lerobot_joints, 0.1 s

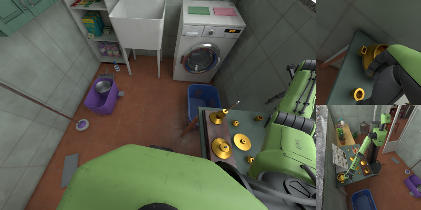R joints 50 40 49 -109 63, 496 -561 160, -18 31 -93, -20 -94 -27, 50, tips 15 14 124, 21 79 126, 4 80 125, -12 80 122. Torso joints 633. Base. Camera 114 11 670, 47 9 -88, 18 -98 0
{"j1.pos": 49.9, "j2.pos": 39.7, "j3.pos": 48.6, "j4.pos": -108.6, "j5.pos": 63.0, "grip.pos": 52, "thumb_x.pos": 15.1, "thumb_y.pos": 14.2, "thumb_z.pos": 124.2, "index_x.pos": 20.9, "index_y.pos": 79.2, "index_z.pos": 125.5, "middle_x.pos": 4.1, "middle_y.pos": 79.6, "middle_z.pos": 125.1, "ring_x.pos": -12.2, "ring_y.pos": 80.2, "ring_z.pos": 122.0, "t1.pos": 633.5, "forward.pos": 0.0, "left.pos": 0.0, "turn_left.pos": 0.0}

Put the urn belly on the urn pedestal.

{"j1.pos": 47.1, "j2.pos": 43.4, "j3.pos": 49.7, "j4.pos": -108.7, "j5.pos": 68.8, "grip.pos": 52, "thumb_x.pos": 15.1, "thumb_y.pos": 14.5, "thumb_z.pos": 124.2, "index_x.pos": 20.9, "index_y.pos": 79.8, "index_z.pos": 125.0, "middle_x.pos": 4.2, "middle_y.pos": 79.3, "middle_z.pos": 125.2, "ring_x.pos": -12.2, "ring_y.pos": 80.0, "ring_z.pos": 122.0, "t1.pos": 633.4, "forward.pos": 0.0, "left.pos": 0.0, "turn_left.pos": 0.0}
